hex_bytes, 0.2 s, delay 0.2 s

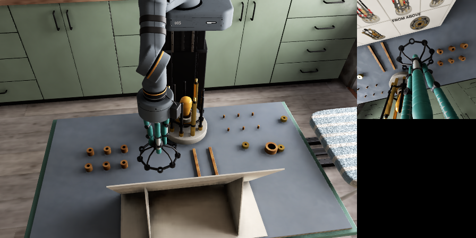R -59 721 644, 0 100 -1, -80 0 -60, 31. Base. Camera 863, 0 69 72, 100 -1 0

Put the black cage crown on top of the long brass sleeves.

7B17625FA7FC8027BDD11800800800
